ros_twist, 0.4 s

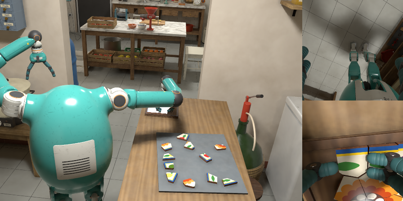R 299 -634 25, 2 0 -100, 46 89 1, 38, tips 0 -28 130, 12 27 131, -12 27 131. L 420 128 314, 0 0 -100, 0 -100 0, 126, tips 0 75 145, 12 -74 147, -12 -74 147. Base. Camera -1276 41 993, 83 -30 -46, -32 -95 4

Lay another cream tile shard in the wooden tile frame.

right_twist: {linear: {x: 0.000, y: 0.000, z: 0.007}, angular: {x: 0.00, y: 0.00, z: 0.00}}
right_gripper: {position: 0.043}
right_thumb: {thumb_x: 0.000, thumb_y: 0.000, thumb_z: 0.000}
right_index: {index_x: 0.000, index_y: 0.000, index_z: 0.000}
right_middle: {middle_x: 0.000, middle_y: 0.002, middle_z: 0.000}
left_twist: {linear: {x: 0.000, y: 0.000, z: 0.000}, angular: {x: 0.00, y: 0.00, z: 0.00}}
left_gripper: {position: 0.126}
left_thumb: {thumb_x: 0.000, thumb_y: 0.000, thumb_z: 0.000}
left_index: {index_x: 0.000, index_y: 0.000, index_z: 0.000}
left_middle: {middle_x: 0.000, middle_y: 0.000, middle_z: 0.000}
cmd_vel: {linear: {x: 0.000, y: 0.000}, angular: {z: 0.000}}
